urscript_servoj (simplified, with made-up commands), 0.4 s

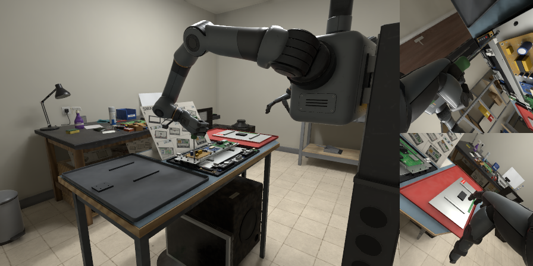R joints 79 120 -102 114 109 -29 -13, 469 -515 183, 0 0 -100, 98 21 0, 96, tips 17 -26 116, 31 121 114, 6 122 115, -20 122 111. L joints 105 38 -142 67 -164 -96 118, 490 120 173, -21 -95 -24, 87 -30 39, 0, tips 23 -35 94, 25 -44 67, 6 -39 66, -13 -38 59. Torso joints 729. Base. Camera -163 804 370, 70 -68 -22, -70 -72 -1
right: servoj([1.3787, 2.0904, -1.7862, 1.9952, 1.9071, -0.4992, -0.2201])
right: rq_move(0)
right: set_thumb([0.017, -0.026, 0.116])
right: set_index([0.031, 0.121, 0.114])
right: set_middle([0.006, 0.122, 0.115])
right: set_ring([-0.020, 0.122, 0.111])
left: servoj([1.8260, 0.6559, -2.4852, 1.1688, -2.8699, -1.6773, 2.0668])
left: rq_move(255)
left: set_thumb([0.023, -0.035, 0.094])
left: set_index([0.025, -0.044, 0.067])
left: set_middle([0.006, -0.039, 0.066])
left: set_ring([-0.013, -0.038, 0.059])
set_torso([0.729])
set_base([0.000, 0.000, 0.0000])

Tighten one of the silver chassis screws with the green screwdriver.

right: servoj([1.3786, 2.0913, -1.7862, 1.9962, 1.9067, -0.4990, -0.2198])
right: set_thumb([0.016, -0.030, 0.114])
right: set_index([0.030, 0.121, 0.114])
left: servoj([1.8659, 0.7257, -2.5103, 1.2518, -2.7748, -1.5631, 2.1294])
left: set_thumb([0.023, -0.036, 0.094])
left: set_index([0.025, -0.045, 0.064])
left: set_middle([0.006, -0.041, 0.058])
left: set_ring([-0.013, -0.039, 0.059])
set_base([0.000, 0.000, -0.0002])
